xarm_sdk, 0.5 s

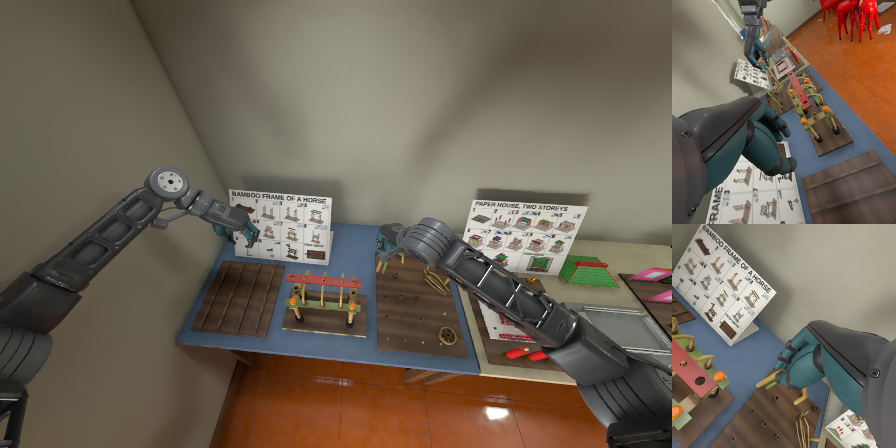R 599 -98 314, 0 2 -100, 96 27 1, 2, tips 15 37 124, 24 54 125, 6 54 125, -10 41 61. L 581 306 341, 0 0 -100, -10 100 0, 34, tips 15 -22 124, 24 -72 126, 7 -72 125, -10 -40 66. Base. Camera 237 7 855, 64 6 -76, 9 -100 0
right.set_servo_cartesian([598.7, -98.4, 314.3, 179.6, -1.3, 105.5])
right.set_gripper_position(16)
right.move_thumb(14.9, 37.4, 124.4)
right.move_index(23.5, 54.4, 125.2)
right.move_middle(5.8, 53.9, 124.9)
right.move_ring(-9.7, 41.4, 61.2)
left.set_servo_cartesian([580.5, 306.5, 341.4, 179.9, 0.3, -174.4])
left.set_gripper_position(304)
left.move_thumb(15.1, -22.3, 124.1)
left.move_index(24.2, -71.7, 125.7)
left.move_middle(6.7, -71.7, 125.0)
left.move_ring(-9.6, -40.2, 65.8)
base.move(0.0, 0.0, 0.0)

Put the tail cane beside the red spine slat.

right.set_servo_cartesian([538.3, -28.0, 395.3, 179.9, -0.4, 105.9])
right.set_gripper_position(0)
right.move_thumb(14.6, 40.2, 123.7)
right.move_index(23.1, 52.6, 124.5)
right.move_middle(5.8, 53.2, 124.4)
right.move_ring(-9.7, 41.5, 61.2)
left.set_servo_cartesian([580.7, 306.5, 341.7, 179.9, 0.3, -174.4])
left.move_thumb(15.1, -21.9, 124.1)
left.move_index(24.2, -71.4, 125.4)
left.move_middle(6.7, -72.3, 125.0)
